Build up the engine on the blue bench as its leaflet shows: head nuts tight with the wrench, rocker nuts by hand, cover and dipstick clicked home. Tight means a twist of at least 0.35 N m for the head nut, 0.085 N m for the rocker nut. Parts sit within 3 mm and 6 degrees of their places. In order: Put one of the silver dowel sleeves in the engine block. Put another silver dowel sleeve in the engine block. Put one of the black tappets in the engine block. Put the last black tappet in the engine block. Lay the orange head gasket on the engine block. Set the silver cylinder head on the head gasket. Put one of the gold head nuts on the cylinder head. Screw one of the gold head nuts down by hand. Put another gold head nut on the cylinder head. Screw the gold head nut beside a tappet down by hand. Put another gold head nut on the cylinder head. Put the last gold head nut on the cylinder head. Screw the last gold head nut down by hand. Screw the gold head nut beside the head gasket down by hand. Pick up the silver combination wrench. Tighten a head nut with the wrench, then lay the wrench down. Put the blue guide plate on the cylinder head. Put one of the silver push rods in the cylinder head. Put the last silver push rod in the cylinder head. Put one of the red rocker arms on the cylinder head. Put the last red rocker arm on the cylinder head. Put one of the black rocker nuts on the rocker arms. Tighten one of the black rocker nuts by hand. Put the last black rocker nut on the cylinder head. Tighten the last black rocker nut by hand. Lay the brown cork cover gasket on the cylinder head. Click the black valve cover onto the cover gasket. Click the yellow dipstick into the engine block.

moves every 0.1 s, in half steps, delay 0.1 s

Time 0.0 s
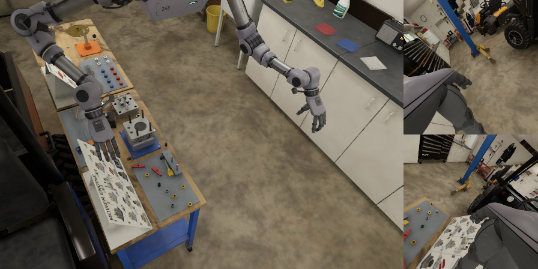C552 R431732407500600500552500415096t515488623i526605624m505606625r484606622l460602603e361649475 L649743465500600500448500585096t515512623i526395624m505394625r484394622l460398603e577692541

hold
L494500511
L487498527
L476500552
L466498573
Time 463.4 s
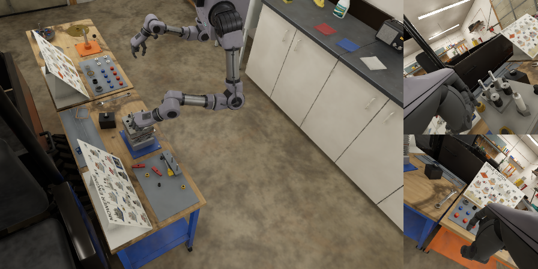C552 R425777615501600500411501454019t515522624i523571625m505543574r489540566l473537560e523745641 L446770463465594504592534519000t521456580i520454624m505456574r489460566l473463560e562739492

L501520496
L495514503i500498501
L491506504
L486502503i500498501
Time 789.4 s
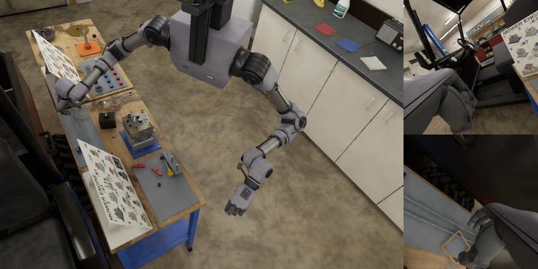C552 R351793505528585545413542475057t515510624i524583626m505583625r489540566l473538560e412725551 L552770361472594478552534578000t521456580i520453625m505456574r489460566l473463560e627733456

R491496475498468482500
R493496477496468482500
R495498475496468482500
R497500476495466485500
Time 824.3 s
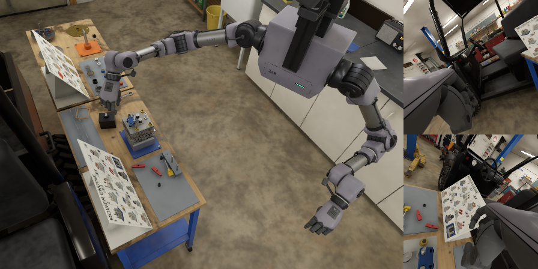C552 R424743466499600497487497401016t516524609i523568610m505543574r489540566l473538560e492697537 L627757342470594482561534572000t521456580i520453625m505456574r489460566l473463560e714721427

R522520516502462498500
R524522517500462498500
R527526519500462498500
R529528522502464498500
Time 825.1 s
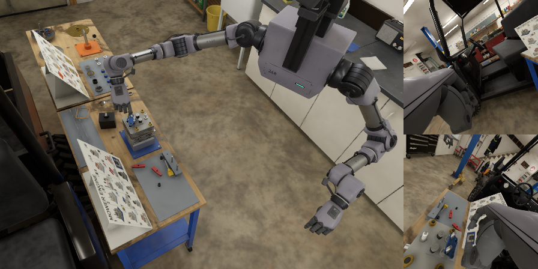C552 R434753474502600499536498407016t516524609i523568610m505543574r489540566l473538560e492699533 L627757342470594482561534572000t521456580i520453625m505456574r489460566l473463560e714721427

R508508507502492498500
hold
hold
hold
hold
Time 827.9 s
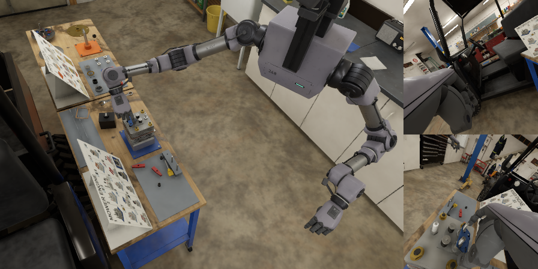C552 R435766475513599505541499409041t515508624i524585626m505544574r489540566l473538560e492705516 L627757342470594482561534572000t521456580i520453625m505456574r489460566l473463560e714721427

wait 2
R500502500t500502500i500499500
R500506500t500504500i500498500
R500510500502502500500t500507500i499495500m500500497r500500497l500500498
R502512500t500499500i500499500m500499500r500500499l500499500
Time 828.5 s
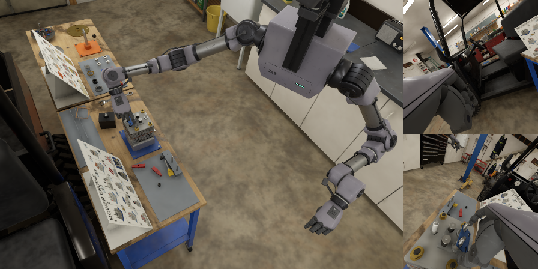C552 R435767475512599505541500409038t515510624i524584626m505544574r489540566l473538560e492705515 L627757342470594482561534572000t521456580i520453625m505456574r489460566l473463560e714721427

R502512500t500498500m500500501r500500501
R500512500r500500502l500500501
R500508500r500500501
R500504500
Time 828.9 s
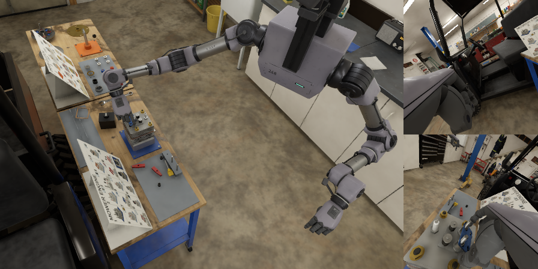C552 R435769475513599506540500409039t515509624i524583626m505543574r489540566l473537560e492706514 L627757342470594482561534572000t521456580i520453625m505456574r489460566l473463560e714721427

R500502500
Rt500501500i500499500
Rt500504500i499496500
hold
Rt500504500i500495500
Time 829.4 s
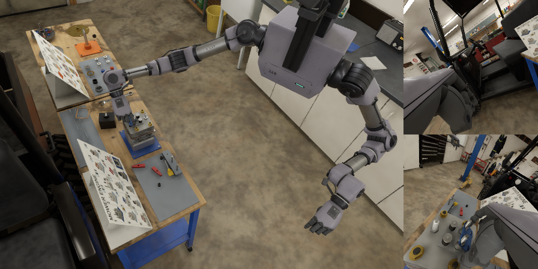C552 R435770475513599506540500409037t515510624i524582626m505544575r489540566l473538560e492706513 L627757342470594482561534572000t521456580i520453625m505456574r489460566l473463560e714721427

Rt500503500i499495500
Rt500503500i500500499
Rt500503500i500501500
Rt500499500i500498500
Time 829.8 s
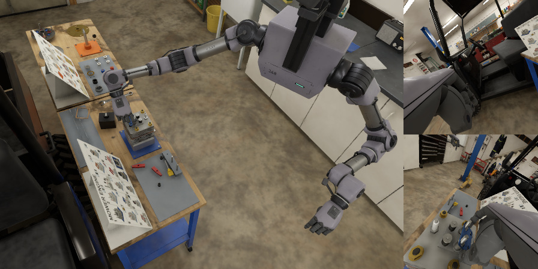C552 R435770475513599506540500409032t515514624i523579626m505544575r489540566l473538560e492706513 L627757342470594482561534572000t521456580i520453625m505456574r489460566l473463560e714721427

Rt500503500i499492500m500500498r500500498l500500499
Rt500504499m500500497r500500497l500500497
Rt500505499m500500497r500500497
Rt501506500i500493499m500500497r500500497
Rt501505500m500500497r500500497l500500498
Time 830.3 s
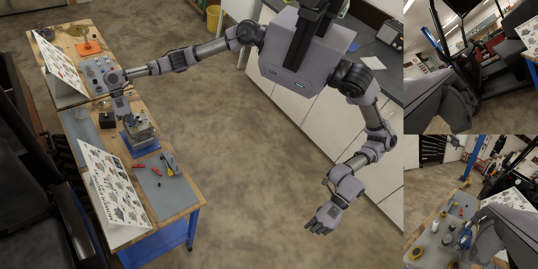C552 R435770475513599506540500409030t515515624i523578626m505544572r489540564l473538557e492706513 L627757342470594482561534572000t521456580i520453625m505456574r489460566l473463560e714721427

Rm500500497r500500497l500500498
Rm500500497r500501498
hold
Rm500500498r500501499l500501499
hold
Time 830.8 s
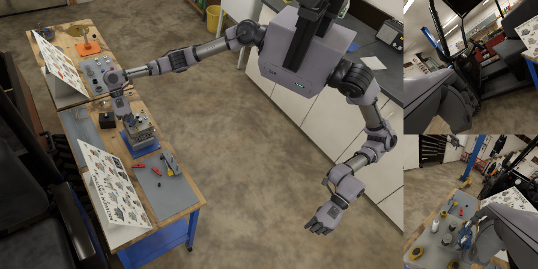C552 R435770475513599506540500409030t515515624i523578626m505544567r488541560l473538555e492706513 L627757342470594482561534572000t521456580i520453625m505456574r489460566l473463560e714721427

hold
R500500502500500502500
R500498502499500504500
R498498502497500507500
R498496500495500507500
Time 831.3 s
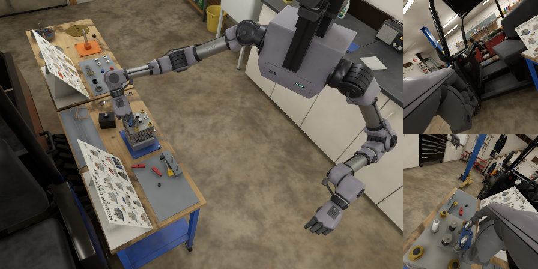C552 R435770475511599505540501408030t515515624i523578626m505544566r488541559l473538554e492706515 L627757342470594482561534572000t521456580i520453625m505456574r489460566l473463560e714721427

R498496500494500509500
R500494500494500509500
R500494502494500509500
R500494500494500509500
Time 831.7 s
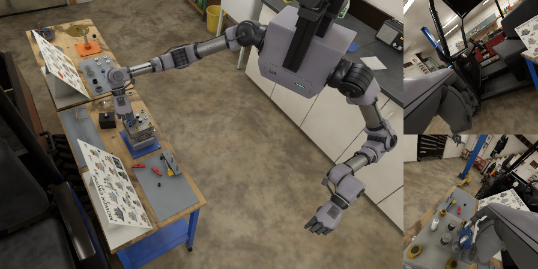C552 R435769475504600502540500408030t515515624i523578626m505544566r488541559l473538554e494707522 L627757342470594482561534572000t521456580i520453625m505456574r489460566l473463560e714721427

R500496500494500509500
R502496502493500508500
R502496502493500508500
R500494502493500508500
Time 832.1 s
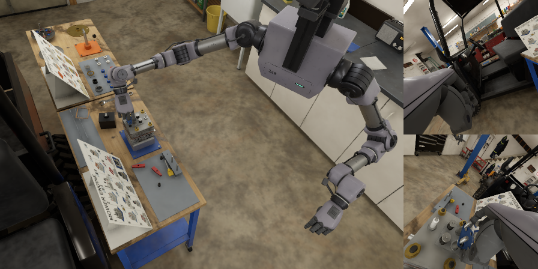C552 R435768475498600498540499409030t515515624i523577626m505544566r488541559l473538554e495706528 L627757342470594482561534572000t521456580i520453625m505456574r489460566l473463560e714721427

R502496500495500507500
R500496500497500505500
hold
R500500500
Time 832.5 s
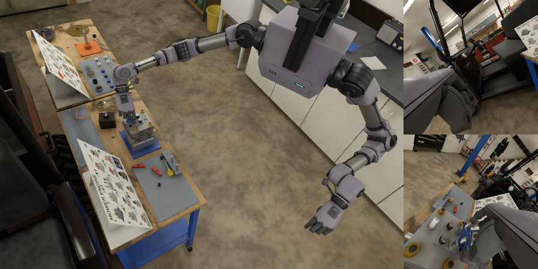C552 R435767475494600495540498409030t515515624i523577626m505544566r488541559l473538554e496705533 L627757342470594482561534572000t521456580i520453625m505456574r489460566l473463560e714721427

hold
hold
R500496502
R502494502
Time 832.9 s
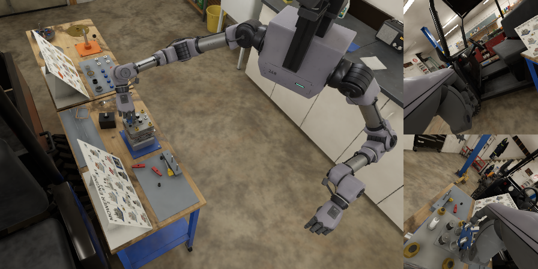C552 R435767475494600495540498409030t515515624i523577626m505544566r488541559l473538554e496705533 L627757342470594482561534572000t521456580i520453625m505456574r489460566l473463560e714721427

R502490502500500502500
R502486500
R500482500
R500482500t500506499l500501499
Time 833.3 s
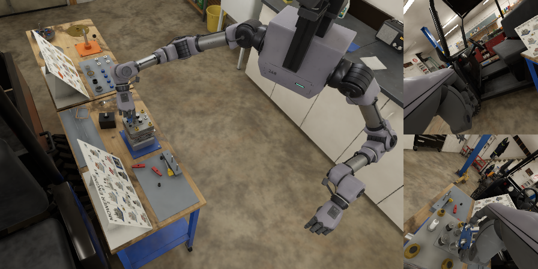C552 R436765475493600495541498409030t515515624i523577626m505544566r488541559l473538554e496703536 L627757342470594482561534572000t521456580i520453625m505456574r489460566l473463560e714721427

R498484502
R498484502
R500482500
R502484500
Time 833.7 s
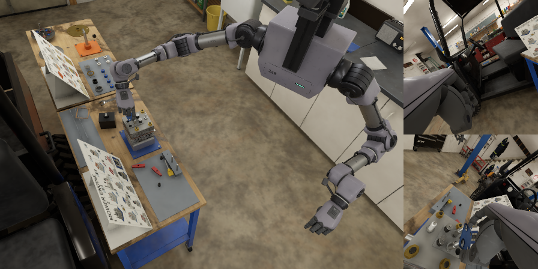C552 R435761475493600495541498409030t514515624i523577626m505544566r488541559l472539553e495701537 L627757342470594482561534572000t521456580i520453625m505456574r489460566l473463560e714721427

R502484502
R505486503
R507488505
R509492506
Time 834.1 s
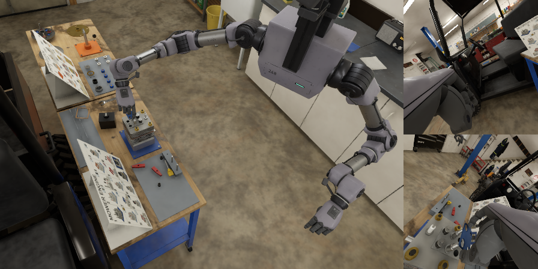C552 R436758475493600495541498409030t514515624i523577626m505544566r488541559l472539553e495698540 L627757342470594482561534572000t521456580i520453625m505456574r489460566l473463560e714721427

R511496506
R511500506
R509500504
R505500505
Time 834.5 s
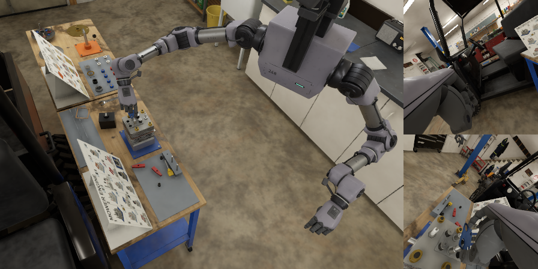C552 R438758477493600495540498409030t514515624i523577626m505544566r488541559l472539553e495695544 L627757342470594482561534572000t521456580i520453625m505456574r489460566l473463560e714721427

R503502503
R500504500
R500506498
R500504500
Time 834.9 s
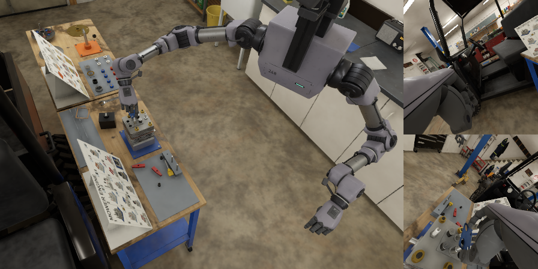C552 R439758477493600495540498409030t514515624i523577626m505544566r488541559l472539553e495694545 L627757342470594482561534572000t521456580i520453625m505456574r489460566l473463560e714721427

R500504500
R500504500
R500504500
hold
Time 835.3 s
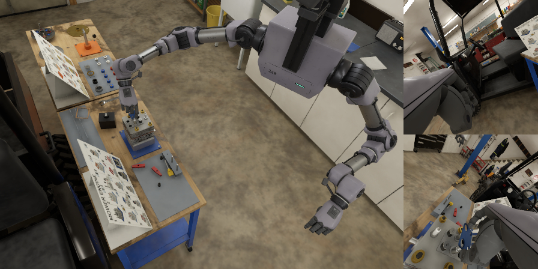C552 R439759477493600495541498409029t514516624i523576626m505544566r488541559l472539553e495695544 L627757342470594482561534572000t521456580i520453625m505456574r489460566l473463560e714721427

R500502500
R500504500
hold
hold
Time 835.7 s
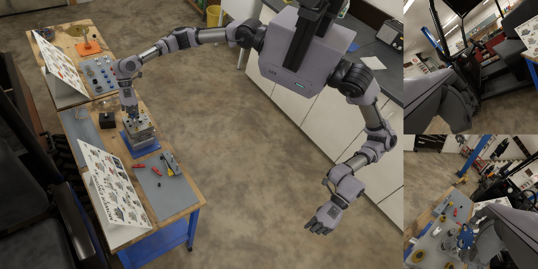C552 R439760477493600495540498409029t514516624i523576626m505544566r488541559l472539553e495695544 L627757342470594482561534572000t521456580i520453625m505456574r489460566l473463560e714721427

hold
hold
R500502500
hold
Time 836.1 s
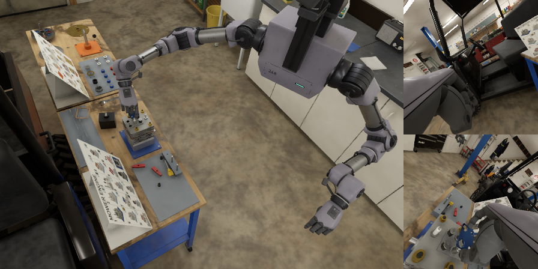C552 R439760477493600495540498409029t514516624i523576626m505544566r488541559l472539553e495696544 L627757342470594482561534572000t521456580i520453625m505456574r489460566l473463560e714721427

R500502500
R500502500
hold
hold
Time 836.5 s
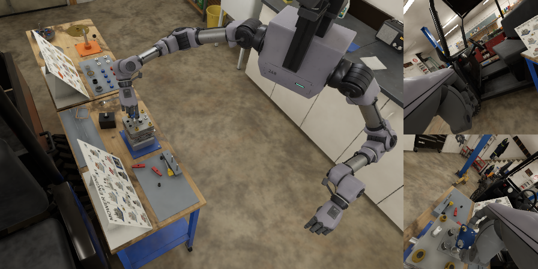C552 R439760477493600495540498409029t514516624i523576626m505544566r488541559l472539553e495696544 L627757342470594482561534572000t521456580i520453625m505456574r489460566l473463560e714721427

hold
R500496500
R498494498
R495496495500502500500
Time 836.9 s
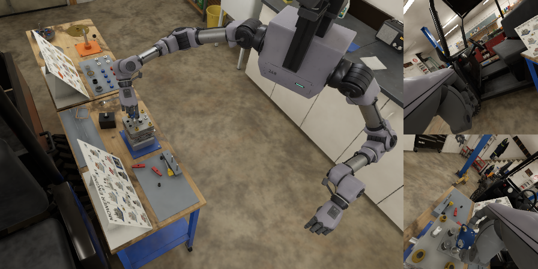C552 R439760477493600495540498409029t514516624i523576626m505544566r488541559l472539553e495696544 L627757342470594482561534572000t521456580i520453625m505456574r489460566l473463560e714721427

R490498492
R488500490500504500500
R488500490
R491506494t501506500i499494499
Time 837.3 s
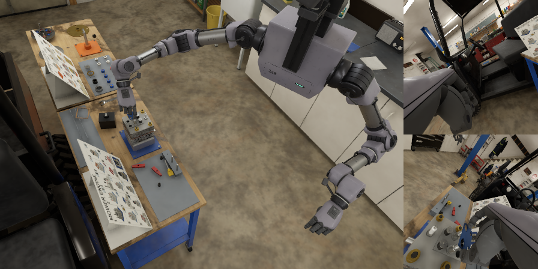C552 R437759475493600495539498408029t514516624i523576626m505544566r488541559l472539553e495697541 L627757342470594482561534572000t521456580i520453625m505456574r489460566l473463560e714721427

R493510495
R498516498
R500516500500502500500
R500516500
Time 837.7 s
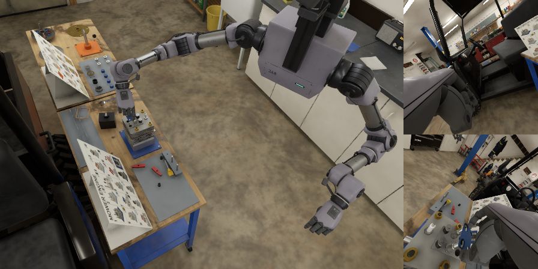C552 R436762475493600495538498408029t514516624i523576625m505544566r488541559l472539553e495701538 L627757342470594482561534572000t521456580i520453625m505456574r489460566l473463560e714721427

R500516500
R500516500
R500514500
R500510500
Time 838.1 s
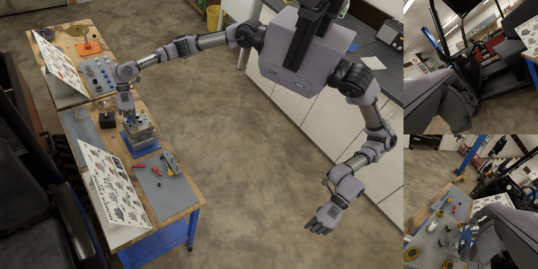C552 R436765475493600495538498407029t514516624i523576625m505544566r488541559l472539553e496703537 L627757342470594482561534572000t521456580i520453625m505456574r489460566l473463560e714721427

R500506500
hold
hold
hold
hold
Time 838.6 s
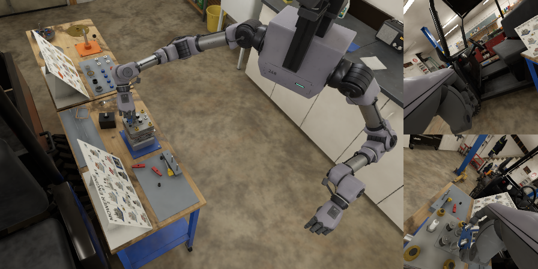C552 R436766475493600495538498407029t514516624i523576625m505544566r488541559l472539553e496704536 L627757342470594482561534572000t521456580i520453625m505456574r489460566l473463560e714721427

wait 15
R500496500
R500492500
R500486502
R500482502
R500478500
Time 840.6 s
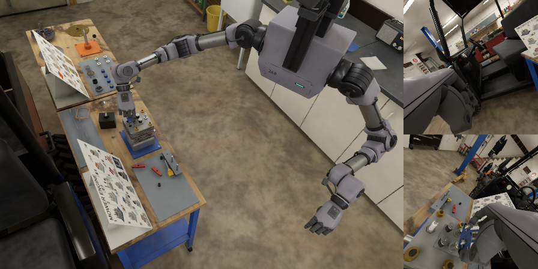C552 R436764475493600495538498407029t514516624i523576625m505544566r488541559l472539553e496702537 L627757342470594482561534572000t521456580i520453625m505456574r489460566l473463560e714721427

R502478500
R500478500
R500480500
R500484500
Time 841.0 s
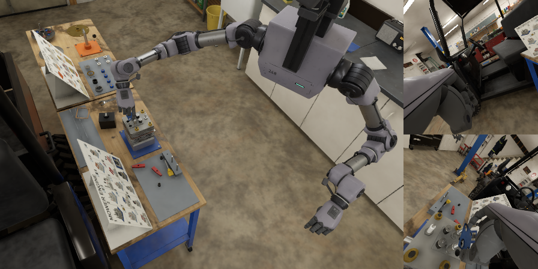C552 R436760475493600495538498407029t514516624i523576625m505544566r488541559l472539553e495699540 L627757342470594482561534572000t521456580i520453625m505456574r489460566l473463560e714721427

R500488500
R502494502
R505496503
R509498506
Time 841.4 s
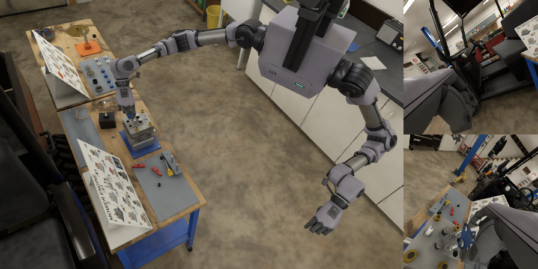C552 R436758475493600495538498407029t514516624i523576625m505544566r488541559l472539553e495697541 L627757342470594482561534572000t521456580i520453625m505456574r489460566l473463560e714721427

R509498506
R509500506
R509502504
R507504503
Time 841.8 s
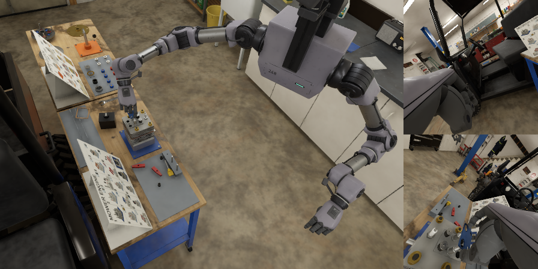C552 R438758476493600495538498407029t514516624i523576625m505544566r488541559l472539553e495695544 L627757342470594482561534572000t521456580i520453625m505456574r489460566l473463560e714721427

R502504502
R500504500
R500506500
R500506500
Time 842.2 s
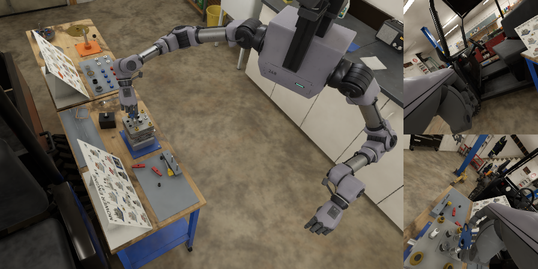C552 R439759476493600495538498407029t514516624i523576625m505544566r488541559l472539553e495694545 L627757342470594482561534572000t521456580i520453625m505456574r489460566l473463560e714721427

R500506500
Rt502506499
R498504500
hold
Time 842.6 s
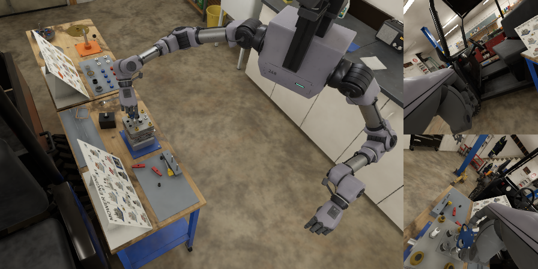C552 R439760477493600495538498407027t515517624i523575625m505544566r488541559l472539553e495695544 L627757342470594482561534572000t521456580i520453625m505456574r489460566l473463560e714721427

R500502500i500494500
hold
hold
R500502500
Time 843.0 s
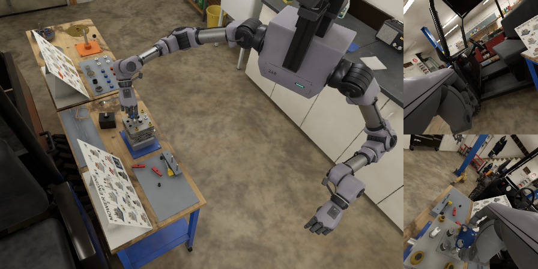C552 R439760477493600495538498407027t516517624i523575626m505544566r488541559l472539553e495696544 L627757342470594482561534572000t521456580i520453625m505456574r489460566l473463560e714721427

hold
R500498500
R500494500t500506500
R500492500
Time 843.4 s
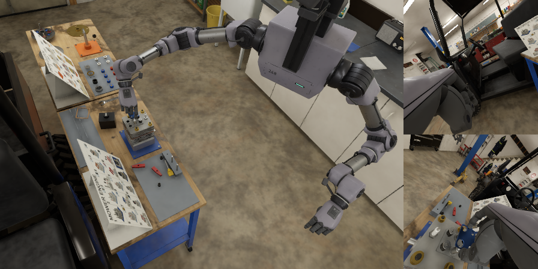C552 R439760477493600495538498407027t516517624i523575626m505544566r488541559l472539553e495696544 L627757342470594482561534572000t521456580i520453625m505456574r489460566l473463560e714721427

R500492500
R498492498
R493494495
R491498494t500506499i499494499
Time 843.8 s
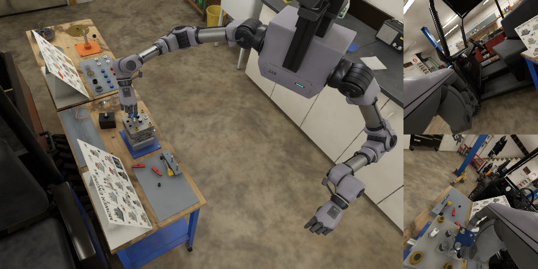C552 R438758476493600495538498407020t515521624i523570625m505544566r488541559l472539553e495694544 L627757342470594482561534572000t521456580i520453625m505456574r489460566l473463560e714721427

R490502492t500504499
R491502494m500500501l500499501
R491502496
R495502497
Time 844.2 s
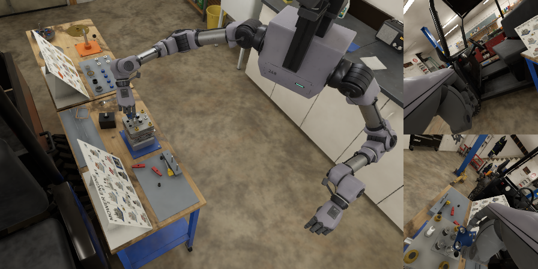C552 R436758475493600495538498407020t515521624i523570626m505544567r488541559l473539554e495697541 L627757342470594482561534572000t521456580i520453625m505456574r489460566l473463560e714721427

hold
hold
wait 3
R498498500
hold
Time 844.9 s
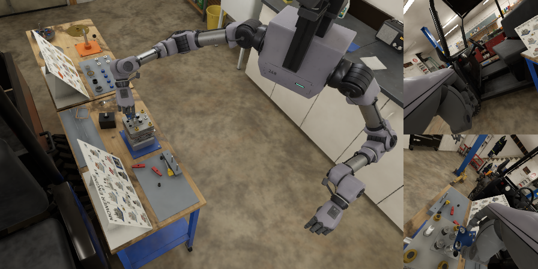C552 R436759475493600495538498407020t515521624i522570626m505544567r488541559l473538554e495698540 L627757342470594482561534572000t521456580i520453625m505456574r489460566l473463560e714721427

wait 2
Rt500503500i500497499m500500501r500500501
Rt500498500i500503500m500500503r500499503l500500502
Rt500492500i501510500m500500506r500499505l500499505
Rt500490500i501512500m500500506r500499505
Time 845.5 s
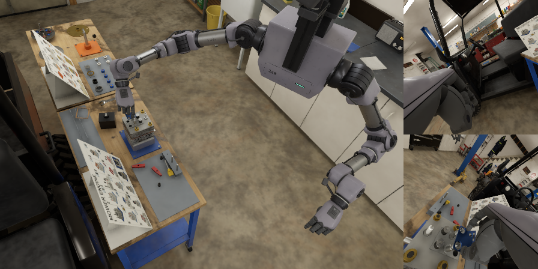C552 R436758475493600495538498407020t515521624i523570625m505544568r488541560l473538555e495698540 L627757342470594482561534572000t521456580i520453625m505456574r489460566l473463560e714721427

Rr500500504
Rl500500501
Rr500500501
hold
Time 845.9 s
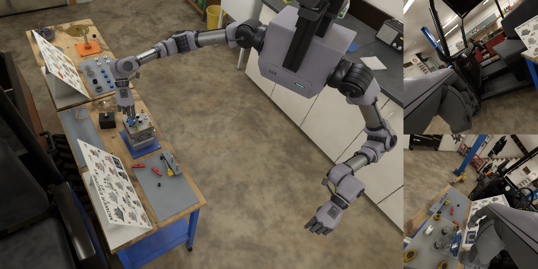C552 R436758475493600495538498407036t515511624i524581625m505544574r489540566l473538559e495698540 L627757342470594482561534572000t521456580i520453625m505456574r489460566l473463560e714721427

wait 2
R496504499502500498500t500499500i500502500
R495510497505500493500t500498500
R493516495507500486500
R493518495510498481500
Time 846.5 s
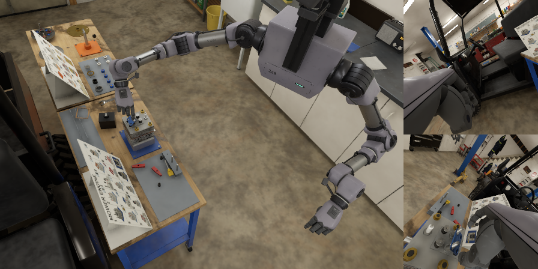C552 R435759475495600496538498407038t515510624i524583625m505544574r489540566l473538559e495700537 L627757342470594482561534572000t521456580i520453625m505456574r489460566l473463560e714721427

R491520494510498481500
R491520494510498481500
R491524496511500483500
R495524495511500483500
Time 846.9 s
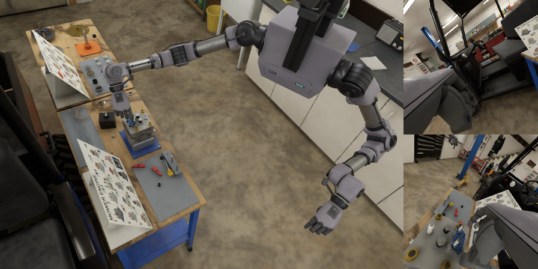C552 R434763474508600503538499408039t515509624i524583625m505544574r489540566l473538559e492705521 L627757342470594482561534572000t521456580i520453625m505456574r489460566l473463560e713721427

R499524496508498490500
R502524498
R500524502
R500520502
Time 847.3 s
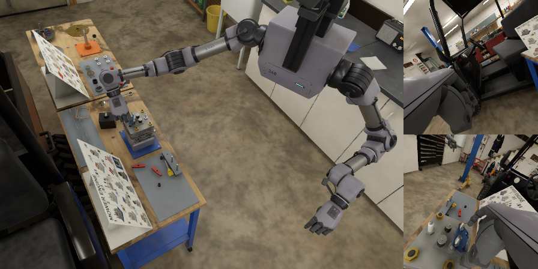C552 R434768473516598507539500408039t515509624i524583625m505544574r489540566l473538559e489703506 L627757342470594481561534572000t521456580i520453625m505456574r489460566l473463560e713721427

R500514500
R500512500
hold
hold
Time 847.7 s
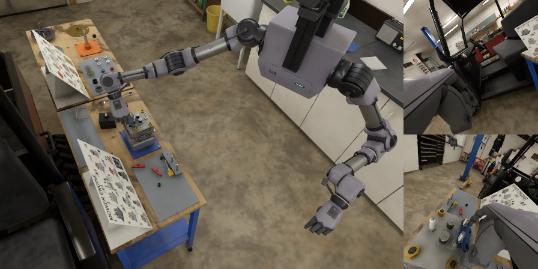C552 R434772474516598508539501408039t515509624i524583625m505544574r489540566l473538559e489702504 L627757342470594482561534572000t521456580i520453625m505456574r489460566l473463560e714721427

hold
hold
Rt500504500i499496500
Rt500505500i499495500
Ri499495500
